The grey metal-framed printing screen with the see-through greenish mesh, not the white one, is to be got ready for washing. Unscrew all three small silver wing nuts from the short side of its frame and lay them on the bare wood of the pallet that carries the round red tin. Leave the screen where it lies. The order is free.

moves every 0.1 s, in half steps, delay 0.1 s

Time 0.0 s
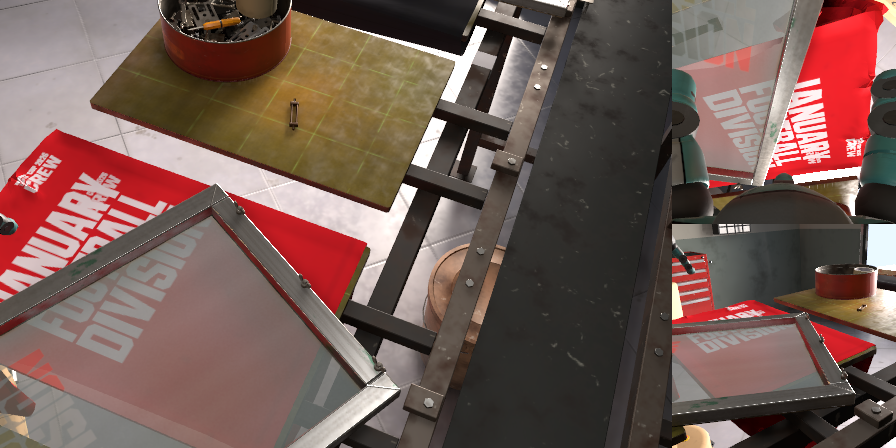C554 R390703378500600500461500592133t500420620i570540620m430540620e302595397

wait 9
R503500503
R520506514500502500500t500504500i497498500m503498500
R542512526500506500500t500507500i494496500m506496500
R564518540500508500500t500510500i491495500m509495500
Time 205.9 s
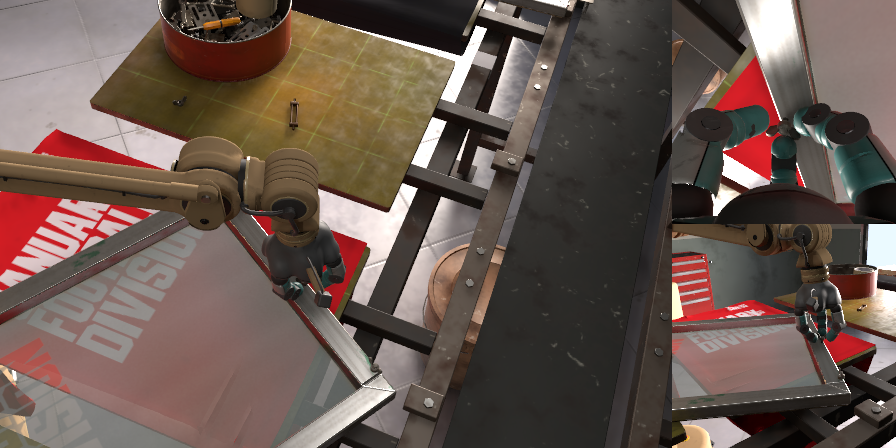C554 R500737397511599500402511517027t500473619i521512619m481511618e386670398

R499498501508586500500m496502501
R500498500511606500500
R501500499513608498500
R499498499513608498500
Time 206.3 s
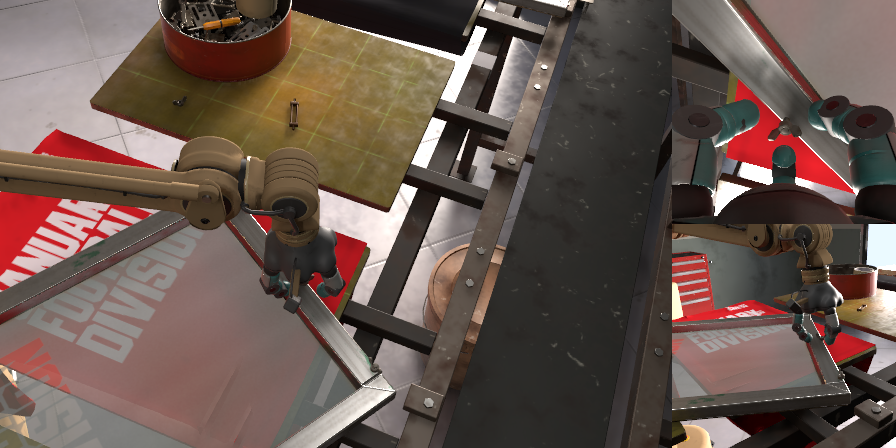C554 R500737398511599499430508571045t500467620i528516619m471517620e386670398

R497498500511610500500
R500500500513610501500
R500500500511608500500
R499498499511608500500
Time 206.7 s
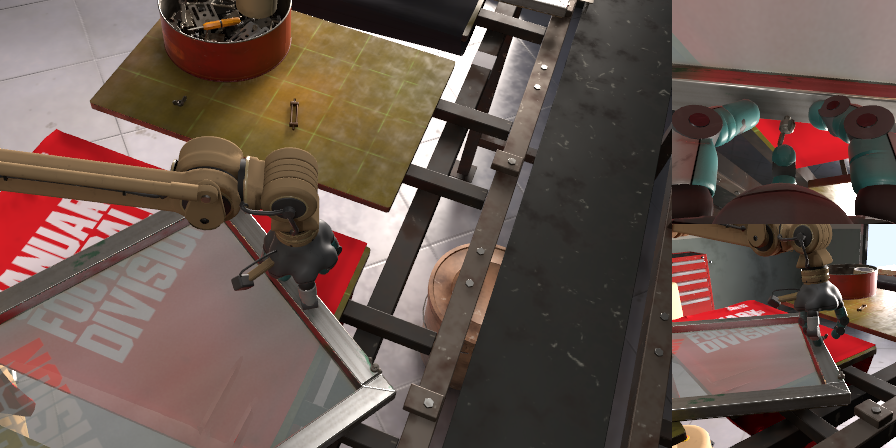C554 R500737397511599500503500600045t500467620i529517619m471516620e386671398

R499498501513608498500
R500500500513610498500
R500500500513610498500
R499498499511608500500
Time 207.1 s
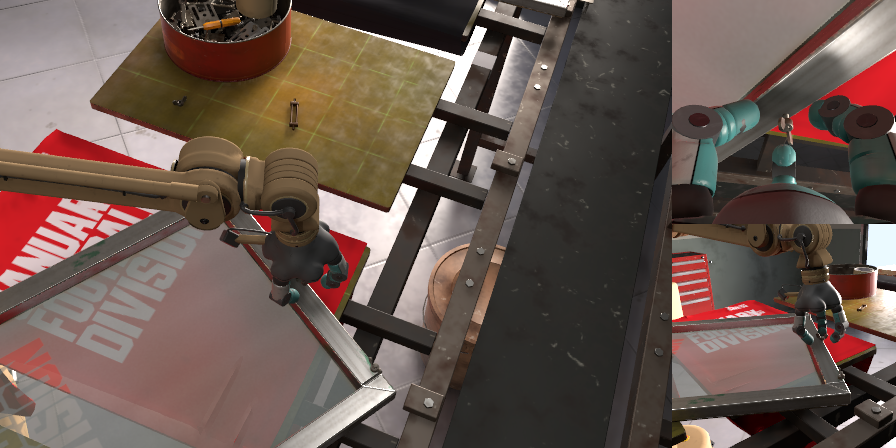C554 R500737398511599499566493574045t500467620i529517619m472516620e386670398

R499498499513608501500
R500500500514608500500
R500500500513608498500
R500498500511608500500
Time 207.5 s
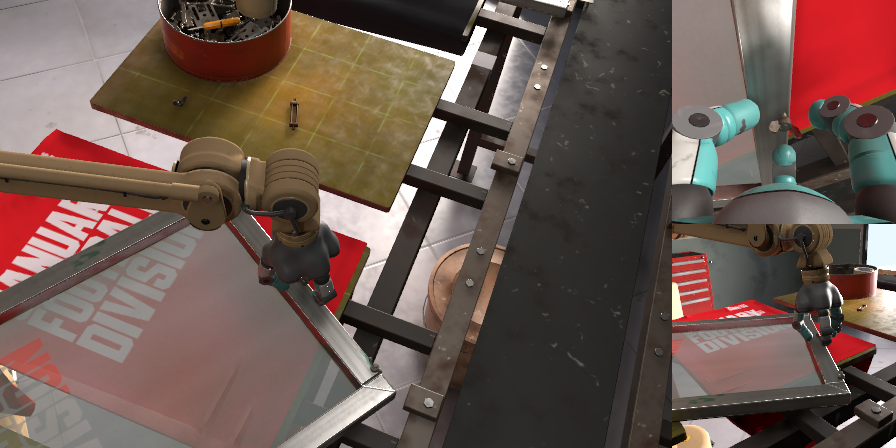C554 R500737397511599500599489494045t500467620i529517619m472516620e386670398

R499498501511610500500
R500500500511610500500
R499500499513608498500
R499498499513608498500
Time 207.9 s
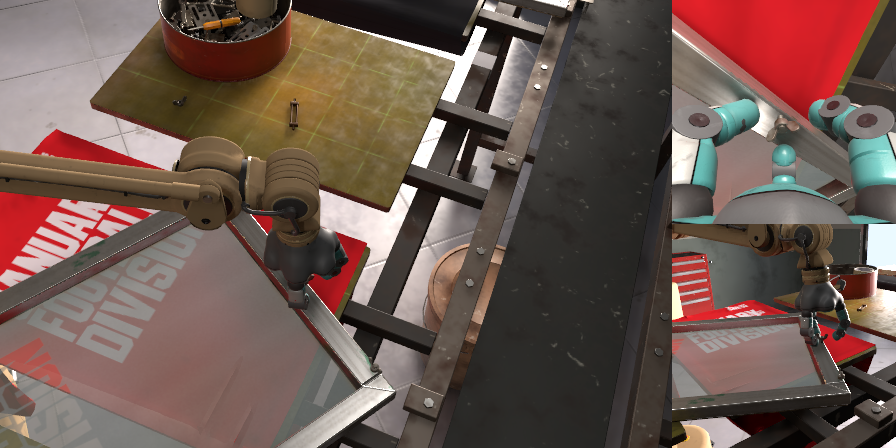C554 R500737398511599499564493423045t500467620i529517619m472516620e386671398

R499498499513608498500
R500498500511608500500
R500500500511608500500
R499500501511608500500
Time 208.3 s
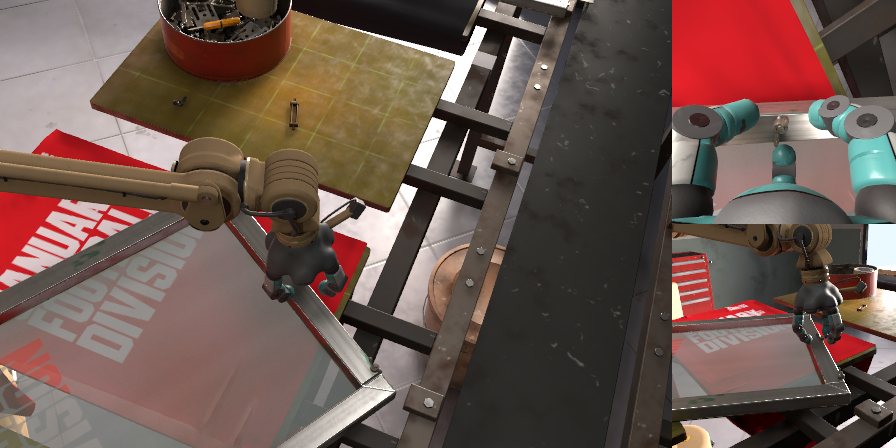C554 R500737397511599500490501401045t500467620i529517619m472516620e386671398

R499498501511602500500
R500498500507566498500
hold
hold
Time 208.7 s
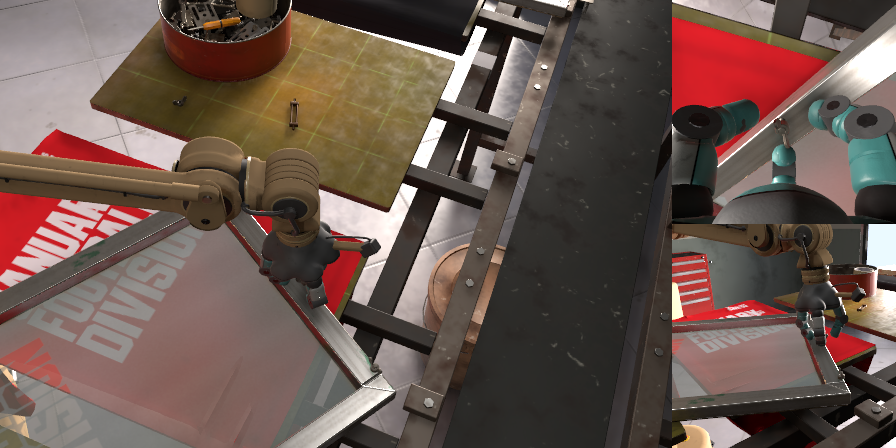C554 R500737397511599500436507423045t500467620i529517619m472516620e386670398

hold
R497498500500502500500t500503500i498499501m504498500
R497498500501504501500t500507500i495497501m507496500
R499498501501506501500t500510500i492495500m509495500
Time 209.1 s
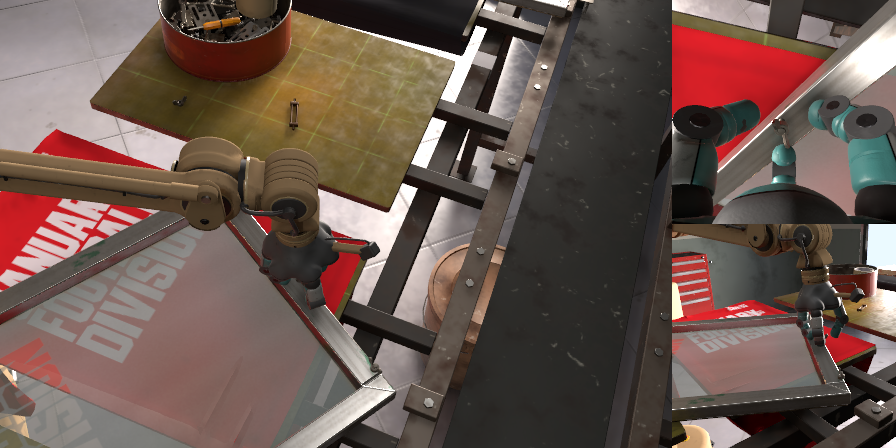C554 R500737397511599500435507424041t500470620i528516620m474515620e386670398

R500498500500506500500t500512500i489494501m511494503
R499498501500506500500t500505500i490494503m506496500
R497498500500506500500t500506500i494497500m507496501
R500500500503506500500t500501499i494496500m505497499
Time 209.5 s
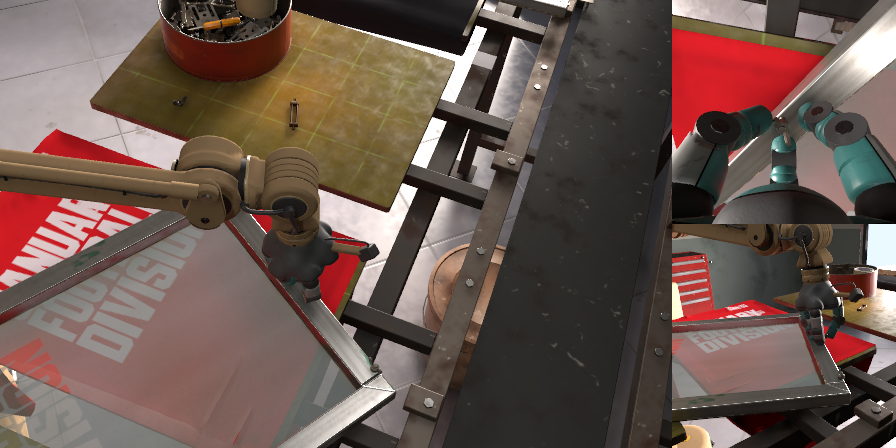C554 R500737398511599499432507427022t500478620i519511624m482510623e386670398

R500498500503504500500t500503498i494497495m506497497
R499498499500504500500t500504497i494497495m507496495
R499498499500498500500
R499498499494460500500i497498497m506496496
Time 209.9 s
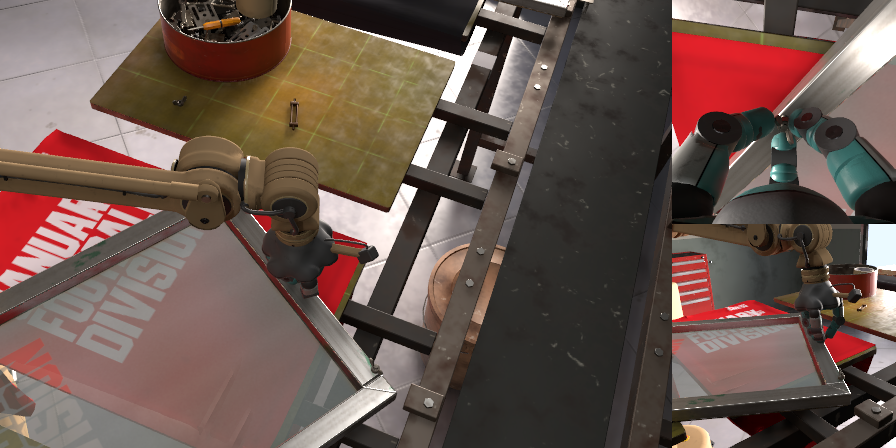C554 R500736398511599500430507429012t500482618i513508619m486508621e386670398

R499498499492416500500t500503499i496498497m506496496
R499498501489392500500i495497496m507496495
R500498500489388500500t500503498i494497496m508495494
R500498500489388500500t500503498i493496495m509495494
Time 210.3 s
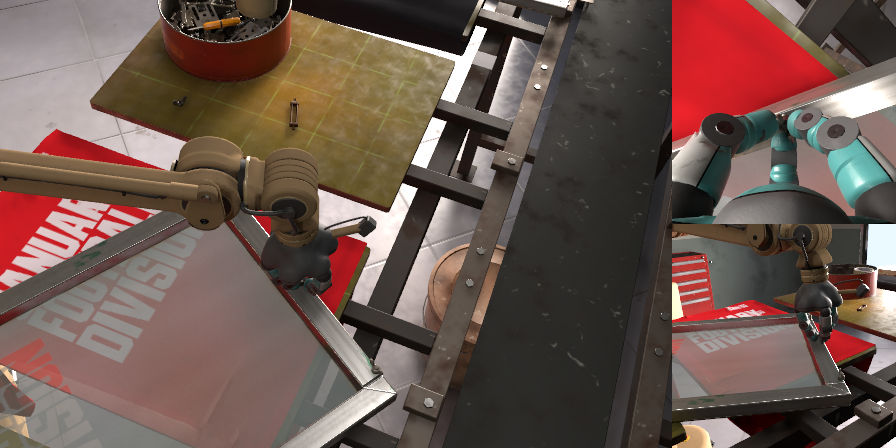C554 R499736398510599500493501400009t500484617i512507618m488507620e386670398

R500498500489390500500m508495494
R500500500489390500500t500501500i497499499m504498498
R500500500489388500500
R500500503489388500500i498499499m504498498
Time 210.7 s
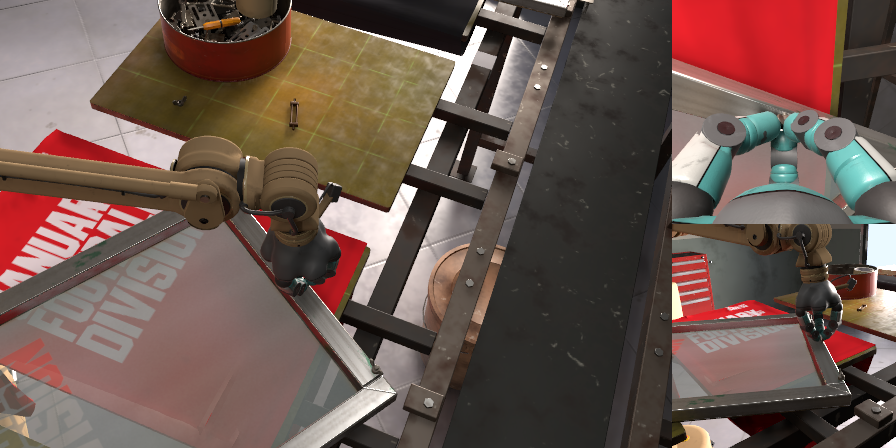C554 R499736397511599500568493427005t500485617i510506617m489506619e386669398

R500500503489388500500t500501499i496498499m506497497
R500502503489390500500t500502498i495497498m507496496
R500502500489388500500m508496495
R499504501487388502500i495497497
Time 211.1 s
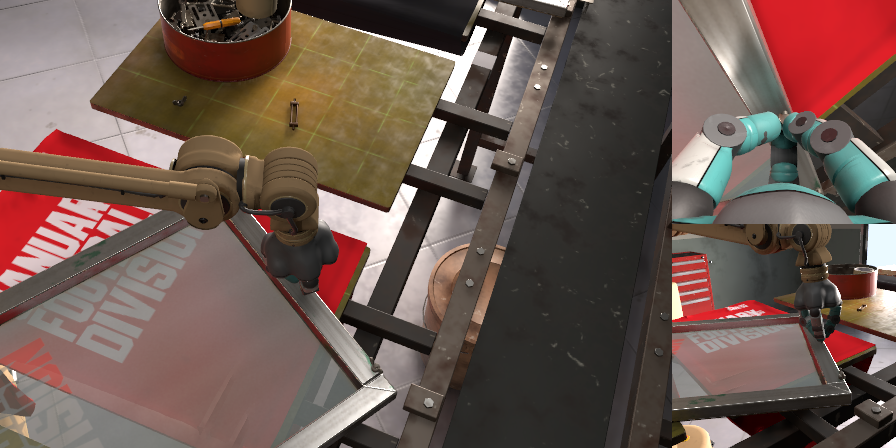C554 R499736397511599501599489500003t500486616i509505618m490506620e386669398

R500504503486388500500
R500504503486390500500
R499506501489390500500
R499506501487388502500
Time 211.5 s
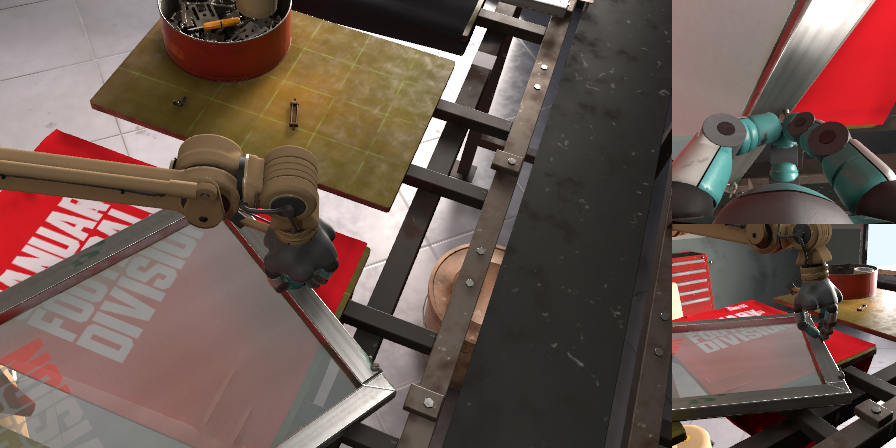C554 R500735398511599500575492565003t500486616i509505618m490506620e386669398

R500506500486388500500
R500506500486388500500
R499506499487388499500
R499508499487388499500t500502499
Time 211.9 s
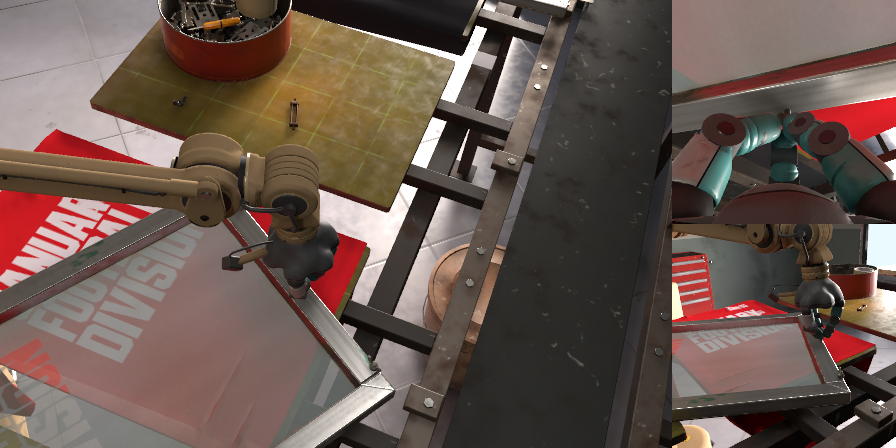C554 R500735398511599501493500600003t500486616i509505618m490506620e386670398

R499508499487388499500
R499508499486390500500
R500508497487390499500
R500508497487388499500
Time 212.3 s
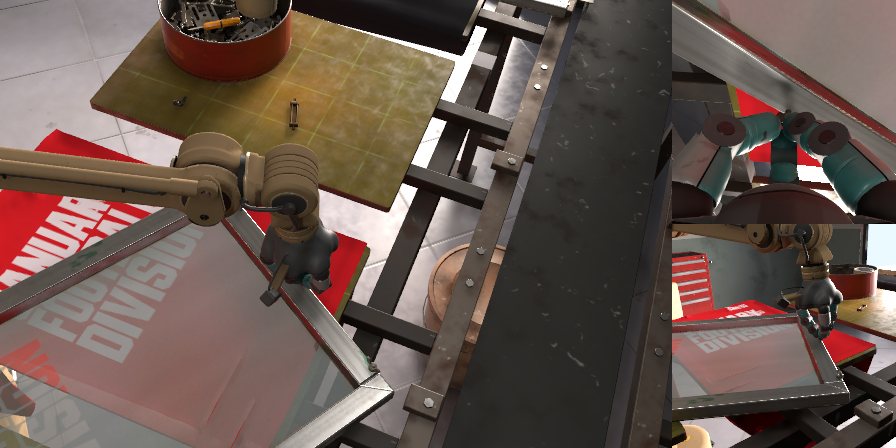C554 R499735398510599500423508563003t500486616i509505618m490506620e386670398

R501508496489396500500
R501508496493434499500
R501508496499476499500
hold
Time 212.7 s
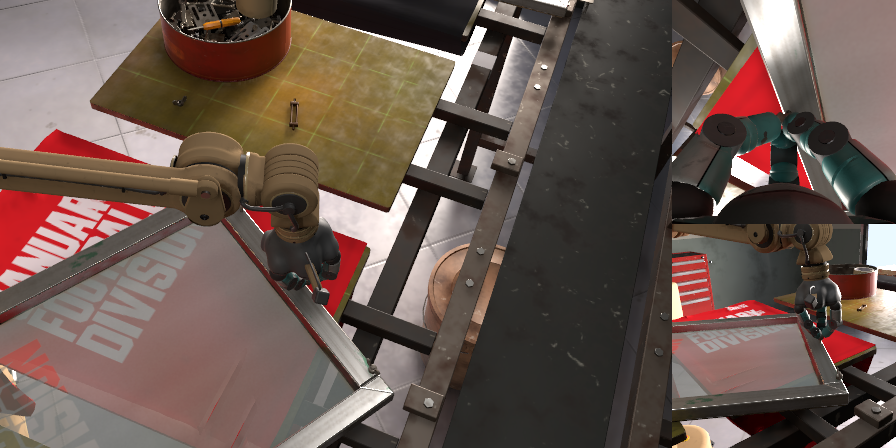C554 R499735398510599500402510518003t500486616i509505618m491505619e386670398

R501508499500500500500
hold
hold
R501508496t500497501i501500499m500500499
R501510496t500488503i511507502m489506501
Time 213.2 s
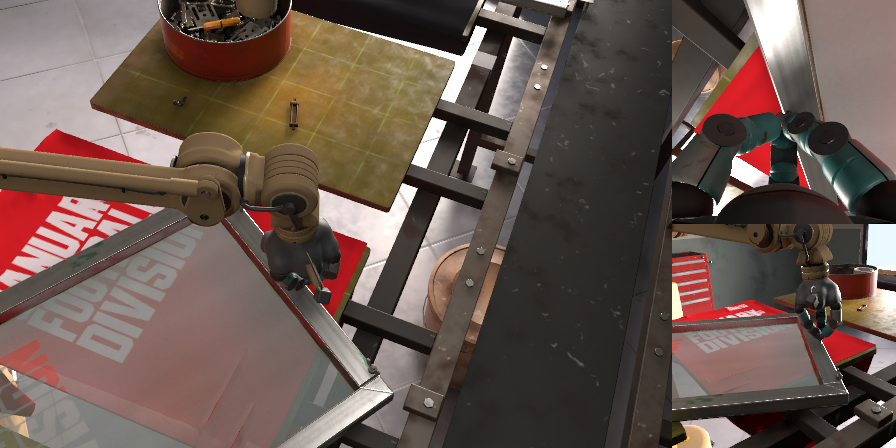C554 R499735398510600500402510517003t500486616i509505618m491505619e386670398

Rt500482504i515508501m485508500
R504510496500502497500t500483503i520512502m480511502
R503508497i519511501m484510500
R500502500501508499500t500496500i510506501m490506500
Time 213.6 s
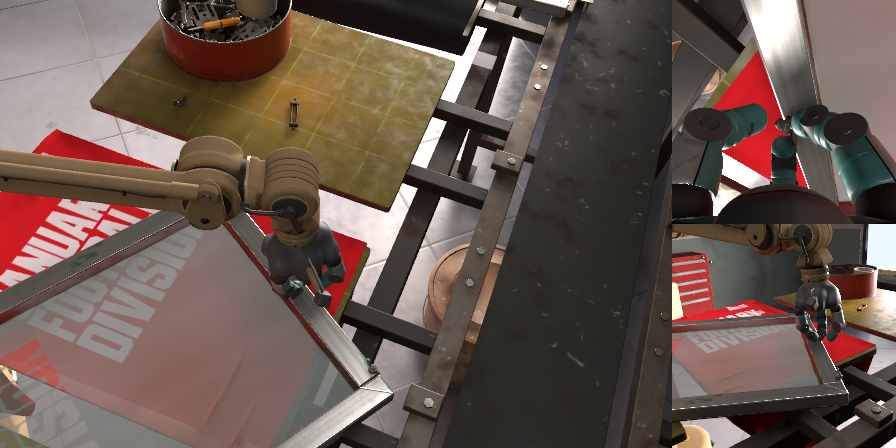C554 R500737397511599500402511517034t500469620i522513619m478513620e386670398

R500500500506546500500m496502500
R500500500508586500500
R500498500511604500500
R499498501511608500500
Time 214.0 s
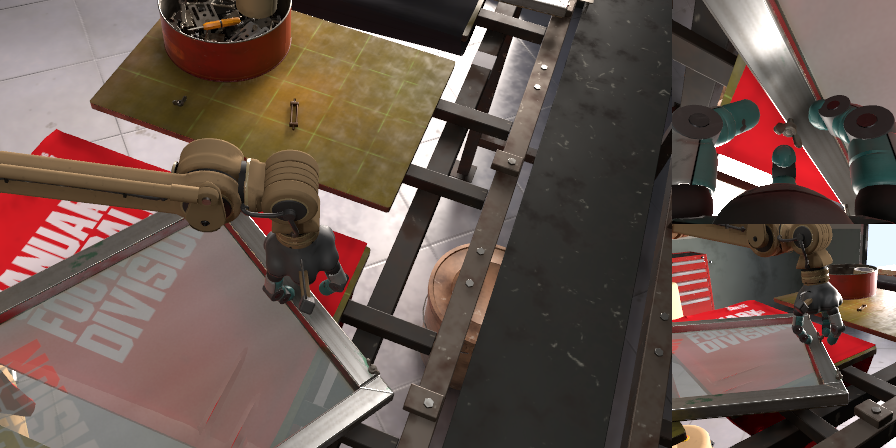C554 R500737397511599500418509556045t500467620i529517619m471517620e386670398

R499500499511610500500
R500500500513610498500
R500498500513608498500i499500500
R499498499513608501500
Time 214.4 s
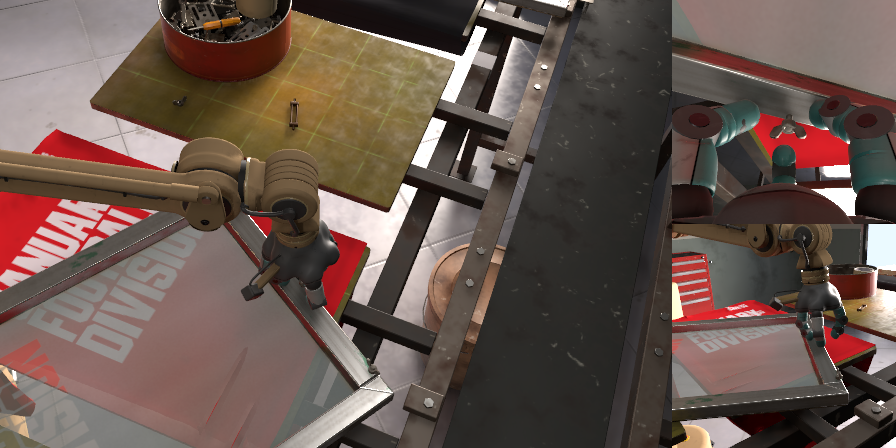C554 R500737397512599500483502599045t500467620i529517620m471517620e386670398

R499500499513608501500
R500500500511608500500
R499498501513610498500
R499498501513610498500
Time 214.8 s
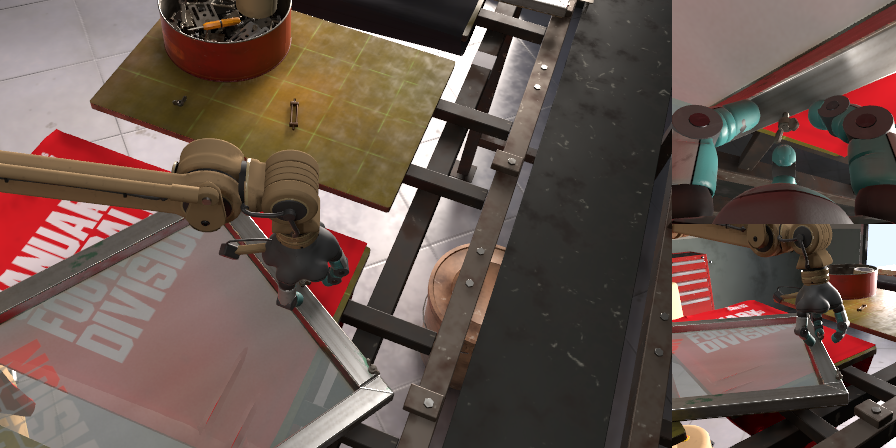C554 R500737397511599499559494581045t500467620i528516619m471517620e386670398

R499500499513608501500
R500500500513608501500
R500500500511608500500
R500498500513608498500
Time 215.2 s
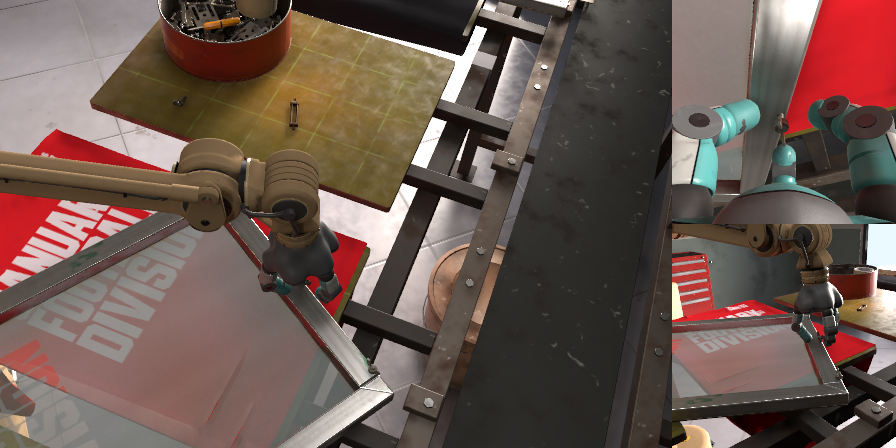C554 R500737397511599500599489513045t500467620i528516619m471517620e386671398

R499498499513610498500
R499498499511610500500
R500498500511608500500
R500500500513608498500
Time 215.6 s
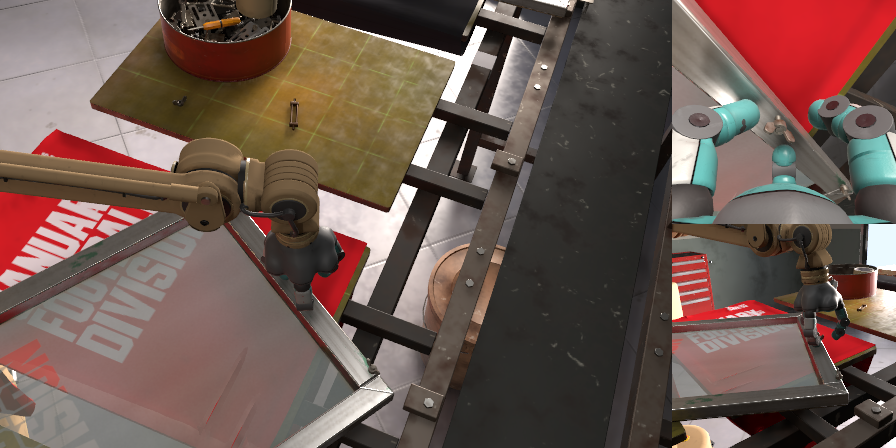C554 R500737397511599499577491437045t500467620i528516619m471517620e386671398

R499500499513608498500
R499498499514610500500
R500498500513610501500
R500500500511608500500
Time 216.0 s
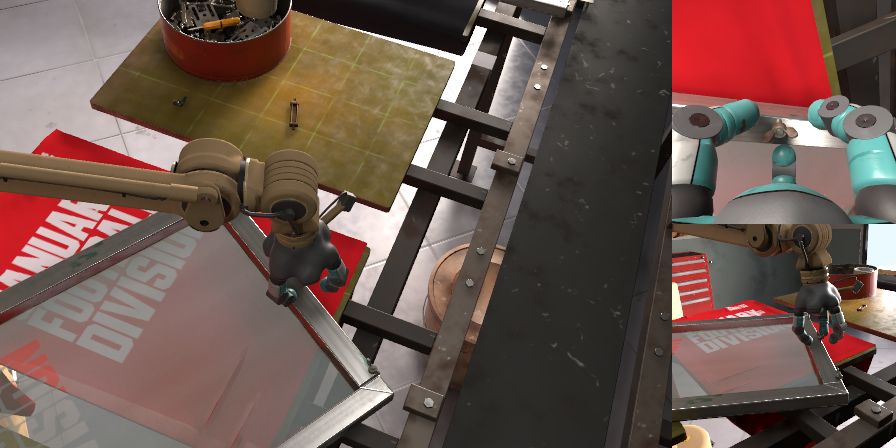C554 R500737397511599500508499400045t500467620i528516619m471517620e386671398

R499500501511608500500
R499498501511602500500
R500498500507566498500
hold
